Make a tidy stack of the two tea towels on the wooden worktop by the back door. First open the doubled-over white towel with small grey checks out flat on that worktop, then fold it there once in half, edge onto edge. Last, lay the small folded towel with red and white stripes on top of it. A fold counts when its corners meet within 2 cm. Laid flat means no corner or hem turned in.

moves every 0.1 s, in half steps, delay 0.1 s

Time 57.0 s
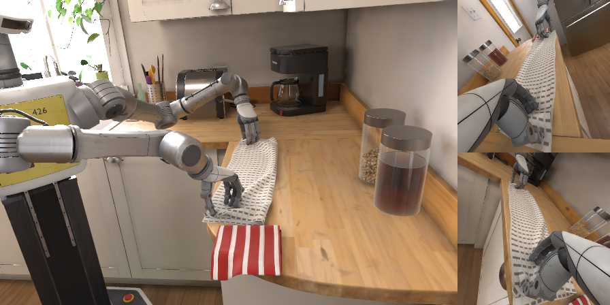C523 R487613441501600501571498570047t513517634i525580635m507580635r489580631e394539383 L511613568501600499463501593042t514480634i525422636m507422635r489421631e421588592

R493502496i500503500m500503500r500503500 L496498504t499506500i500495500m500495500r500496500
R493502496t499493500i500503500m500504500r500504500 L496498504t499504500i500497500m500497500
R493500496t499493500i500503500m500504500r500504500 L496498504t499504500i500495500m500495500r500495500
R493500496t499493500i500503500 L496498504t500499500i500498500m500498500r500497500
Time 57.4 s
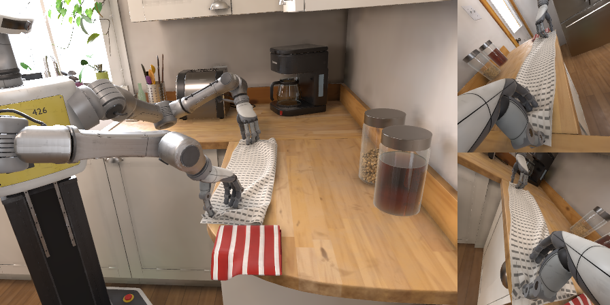C523 R486613441501600501571498570055t513514634i525584635m507585635r489585631e394538382 L510613569501600499463501593053t513486634i525416636m507416635r489416631e421588592

R494502494t499493500i500504500m500503500r500504500 L496498504t500501500i500495500m500495500r500495500
R493500496m500503500 L496498504t500499500i500497500m500498500r500498500
R493500496t499492500i500504500m500504500r500504500 L496498504t499503500i500495500m500494500r500496500
Rt499494500 L496498504t500501500i500498500m499498500r500499500
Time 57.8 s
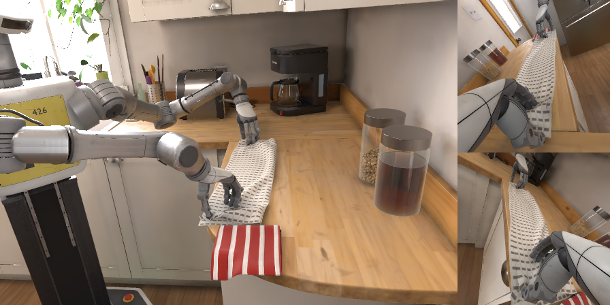C523 R486613440501600501571498570063t512510634i525588635m507589635r488589631e393538381 L510613570501600499463501593059t513486634i525412636m507411635r489411631e421588592

R494500497t499492499i500505500m500504500r500504500 L496498504t499504500i500496500m499495500r500496500
R493500496i500503500 L496498504t500502500i500498500m499498500r500498500
R493500496t499492499i500505500m500505500r500505500 L496498504t499505500i500496500m500494500r500495500
R494500497t499494500 L496498504t499505500i500496500m500494500r500496500
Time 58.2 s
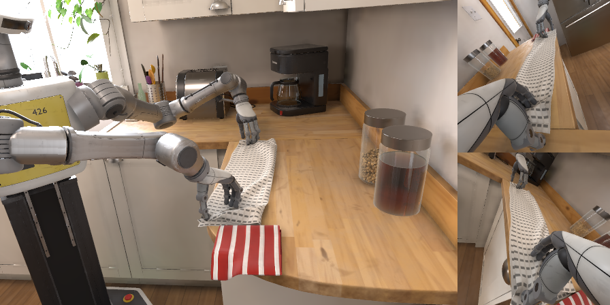C523 R485613439501600501571498570074t511503633i525593635m507593635r488594631e393538381 L510613571501600499463501593067t512490634i525408636m506406635r489407631e420588592

Rt499497500
Rt499497500 L496498501t500502500m500499500
Rt500506501i499495500m500498500r500497500 Lm500502500
Rt501514501i499492500m500496500r500493500
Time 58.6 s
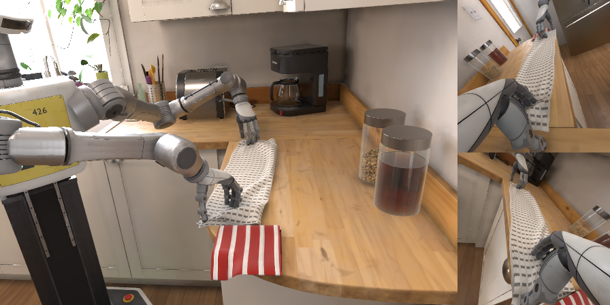C523 R485613439501600501571498570074t511503634i525592635m507593635r488594631e392538380 L510613571501600499463501593072t511493634i525406636m506404635r489405631e420588592

Rt501521500i499489500m500495500
Rt501517500m500495500r500494500
Rt500510500i500495500m500495500r500494500
Rt499493500i501508500m500503500r500504500
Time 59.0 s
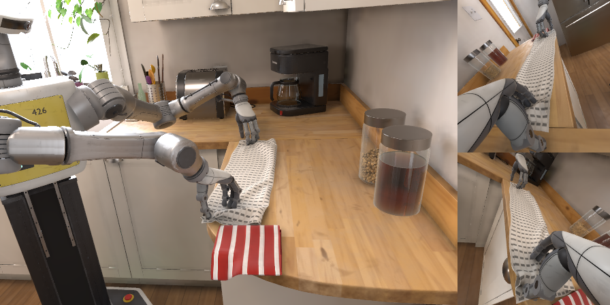C523 R485613439501600501571498570052t513517634i524583635m507587635r488586631e393538380 L509613571501600499463501593072t511493634i525406636m506405635r489405631e420588592

Rt498487499i501512500m500507500r500509500
Rt498486499
Rt498489499 Lm500501500
hold
